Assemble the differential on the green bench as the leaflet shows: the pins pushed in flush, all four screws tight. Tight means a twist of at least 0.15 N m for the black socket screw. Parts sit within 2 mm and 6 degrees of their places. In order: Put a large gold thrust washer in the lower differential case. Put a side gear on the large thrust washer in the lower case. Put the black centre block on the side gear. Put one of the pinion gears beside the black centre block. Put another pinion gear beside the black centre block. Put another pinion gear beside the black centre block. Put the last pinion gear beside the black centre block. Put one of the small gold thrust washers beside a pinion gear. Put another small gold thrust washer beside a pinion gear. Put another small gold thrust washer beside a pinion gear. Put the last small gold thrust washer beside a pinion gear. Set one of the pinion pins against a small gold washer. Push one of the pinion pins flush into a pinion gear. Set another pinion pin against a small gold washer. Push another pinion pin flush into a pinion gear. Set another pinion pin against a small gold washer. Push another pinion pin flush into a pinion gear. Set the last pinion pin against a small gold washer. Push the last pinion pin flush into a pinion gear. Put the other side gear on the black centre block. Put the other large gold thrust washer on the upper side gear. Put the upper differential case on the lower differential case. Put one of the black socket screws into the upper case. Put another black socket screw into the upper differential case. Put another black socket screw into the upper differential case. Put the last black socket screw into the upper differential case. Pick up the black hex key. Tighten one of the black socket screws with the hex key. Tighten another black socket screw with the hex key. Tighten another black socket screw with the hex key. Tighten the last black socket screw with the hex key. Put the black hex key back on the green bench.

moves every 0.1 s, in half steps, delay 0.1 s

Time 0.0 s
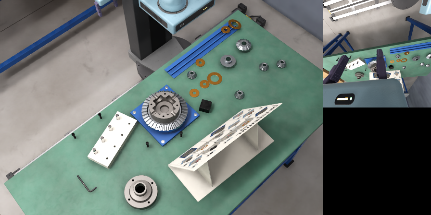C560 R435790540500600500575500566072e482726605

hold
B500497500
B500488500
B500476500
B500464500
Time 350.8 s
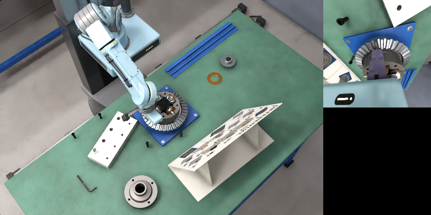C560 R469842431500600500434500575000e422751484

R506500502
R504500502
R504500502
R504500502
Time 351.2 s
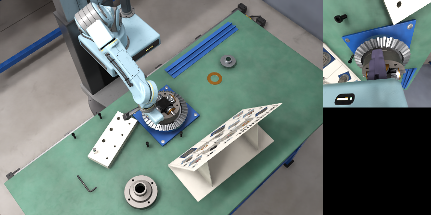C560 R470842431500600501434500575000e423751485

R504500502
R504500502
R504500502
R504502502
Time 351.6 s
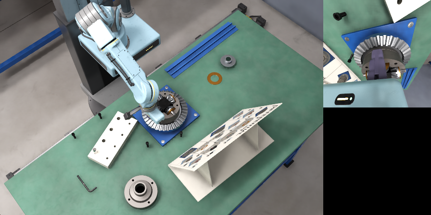C560 R471842432500600501434500575000e423751485

R504500502
R504500504
R504500504
R504500504
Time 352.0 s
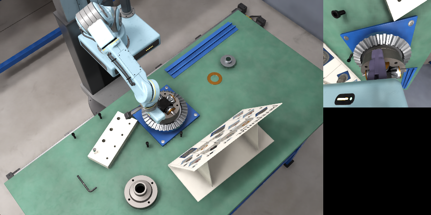C560 R471842432500600501434500575000e424750485

R504498502
hold
R502498502
R502500502
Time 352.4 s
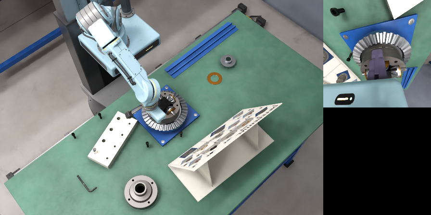C560 R472842433500600501434500575000e424750485

hold
hold
R502500502
hold
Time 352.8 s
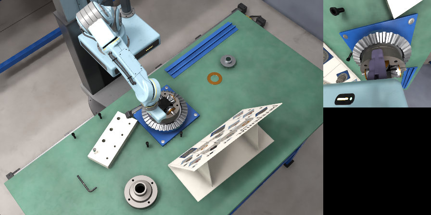C560 R472842433500600500434500575000e424750485

R504500502
hold
R504500504
R506500504
hold
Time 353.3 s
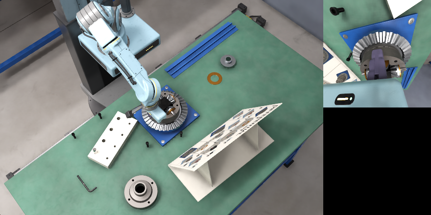C560 R472842433500600500434500575000e424750485

R500500500500500500500
hold
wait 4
R496498496500500500504
R491494491500500500514
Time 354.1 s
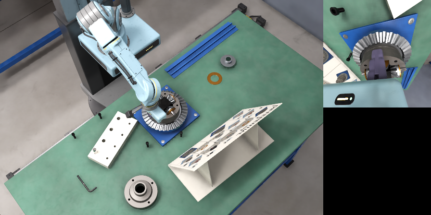C560 R472842433500600500434500575000e424750485

R483486485500502500509
R479480483498506502512
R475472482496512506500
R471464480495516508516
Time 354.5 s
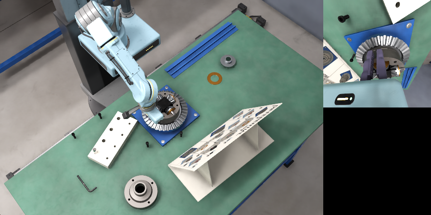C560 R468838430499600499437500577013e423749487

R465462478495520510500
R462464475495522514500
R459476477495522520500
R459494479495520522500
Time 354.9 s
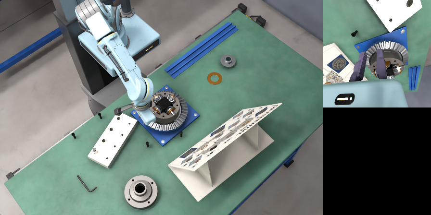C560 R461831425492600496447499585025e424747489

R461504479496518524500
R463504479498518526500
R465506480496516524504
R461506479496516524500
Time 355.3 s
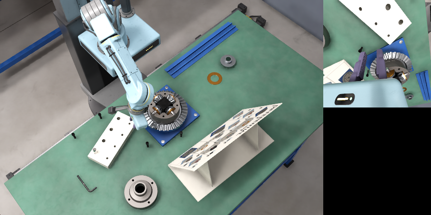C560 R452830420471596496463492593025e430749487

R461506483498518524500
R463504483498518526497
R461504481496518526500
R459506479496518524500
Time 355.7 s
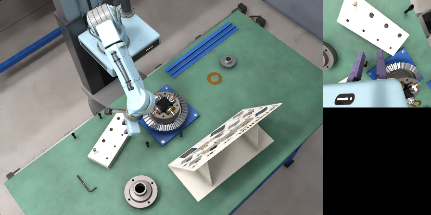C560 R444831417456590499476489596026e433752484

R459504481496516524500
R459502483496516526500
R461502483498518526500
R463504481498518524500
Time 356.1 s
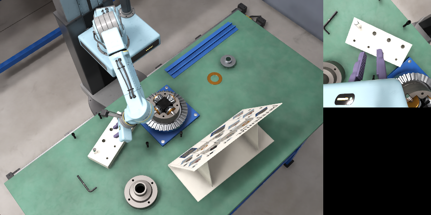C560 R435832413440580504491489599026e438758480

R465504480496516524500
R463502479496516524500
R465502482498518524500
R465502484498518526500e512546471
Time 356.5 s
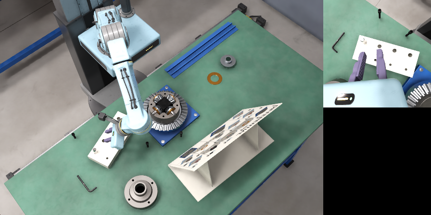C560 R426833408426566513509491599026e443768473

R465504484496516526500
R463504483496518524500
R465504484498518524500
R471508482499516522500
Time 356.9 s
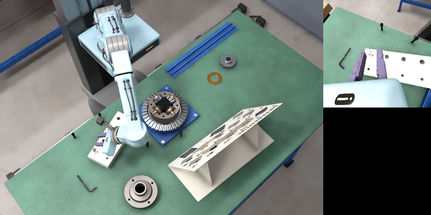C560 R418833404418552523524496597026e446779467

R477520484499512518500
R485534491499506512500
R492536495500502506500
R496532498
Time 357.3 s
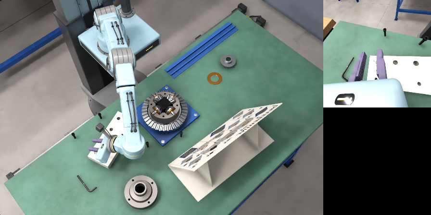C560 R413839402414542529532500595026e447789462

R498526500
R500518500
R500508500
hold
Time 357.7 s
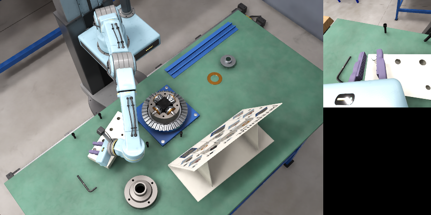C560 R413843402414542529532500595026e447791462

R500500500
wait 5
R498500500
hold
hold
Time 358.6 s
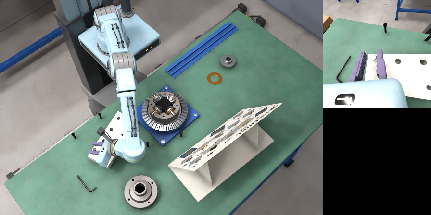C560 R413844401414542529532500595026e446791462

hold
R500506500
R500514500
R500516498
R500516498
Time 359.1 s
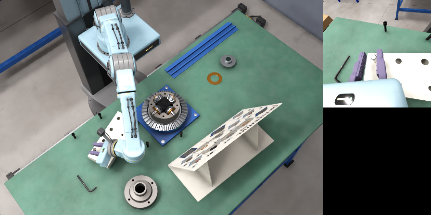C560 R413846401414542529532500595026e447793461

R500514500
R500514500
R500512502
R500512502500500500493
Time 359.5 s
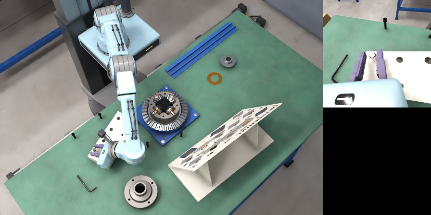C560 R413849401414542529532500595026e446794461

R498508500
R498504496
R498502494
hold
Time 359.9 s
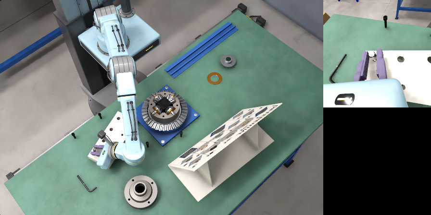C560 R413850401414542529532500595019e446796460

R498500498
R500498500498500500495
hold
R500500500
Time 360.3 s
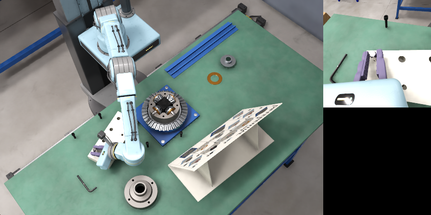C560 R413850401414543528532501595014e446795460

hold
R500500500500500500496
hold
R500500500500500500494
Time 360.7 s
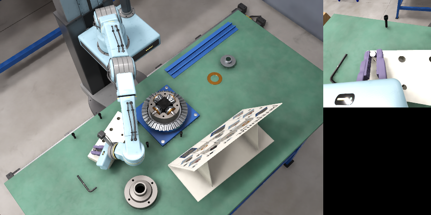C560 R412850401414543528532500595014e446795460

hold
hold
R500500500500500500504
hold
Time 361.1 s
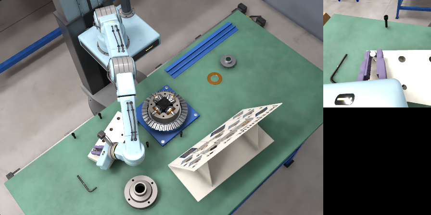C560 R412850401414543528532500595013e446795460

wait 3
R500494500
R502486500
R502478500
R502474500
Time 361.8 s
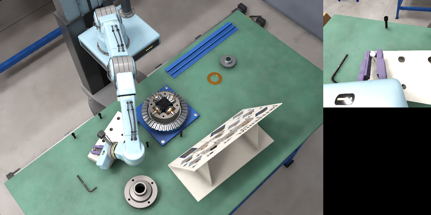C560 R413849401414543528532500595013e446795460

R500468500
R500466502
R502466502500502498500
R506468504500504498500
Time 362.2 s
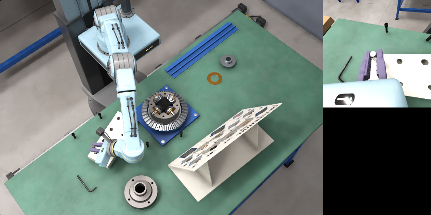C560 R413841401414543529532500595013e447790462

R510468507496506496500
R515468511494510494500
R521476515493514489500
R529482518491516487500
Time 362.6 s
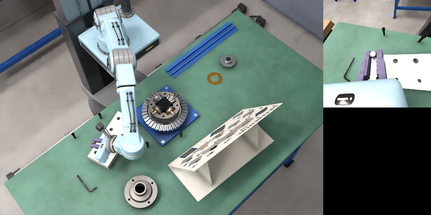C560 R415835402417546531536501593013e447787463

R533484522489518485500e491476507
R537484523489522483500
R534482524487524481500
R538482527487524481500
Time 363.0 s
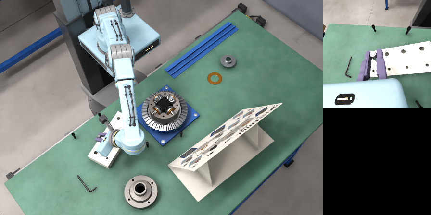C560 R423831407430560539551504586013e445780466

R538482527487524481500
R540484527487524481500
R540482527485524481500
R542478525485524481500
